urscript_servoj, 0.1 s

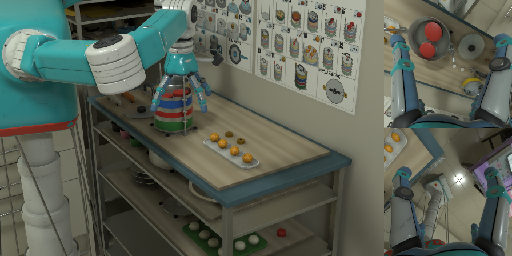R joints 68 83 -50 123 -77 97 33, 366 -332 289, 0 0 -100, -92 -40 0, 126, tips 0 -83 117, 83 0 117, 0 83 117, -83 0 117. L joints 91 62 -80 104 -78 85 -125, 453 232 260, 0 0 -100, -100 8 0, 126, tips 0 92 110, 91 0 113, 0 -91 113, -91 0 113. Torso joints 509. Base. Camera 63 -1543 750, 24 89 -39, 96 -27 -2
servoj([1.1874, 1.4551, -0.8745, 2.1420, -1.3485, 1.6915, 0.5787]) # right
rq_move(0) # right
set_thumb([0.000, -0.083, 0.117]) # right
set_index([0.083, 0.000, 0.117]) # right
set_middle([0.000, 0.083, 0.117]) # right
set_ring([-0.083, 0.000, 0.117]) # right
servoj([1.5955, 1.0865, -1.4014, 1.8163, -1.3666, 1.4861, -2.1762]) # left
rq_move(0) # left
set_thumb([0.000, 0.092, 0.110]) # left
set_index([0.091, 0.000, 0.113]) # left
set_middle([0.000, -0.091, 0.113]) # left
set_ring([-0.091, 0.000, 0.113]) # left
set_torso([0.509])
set_base([0.000, 0.000, 0.0000])

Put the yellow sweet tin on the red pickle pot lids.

servoj([1.1863, 1.4539, -0.8756, 2.1423, -1.3507, 1.6906, 0.5793]) # right
servoj([1.5848, 1.1653, -1.4396, 1.7724, -1.3648, 1.4623, -1.8783]) # left
set_thumb([0.000, 0.090, 0.112]) # left
set_index([0.102, 0.000, 0.103]) # left
set_middle([0.000, -0.102, 0.103]) # left
set_ring([-0.102, 0.000, 0.103]) # left
set_base([0.000, 0.000, -0.0001])
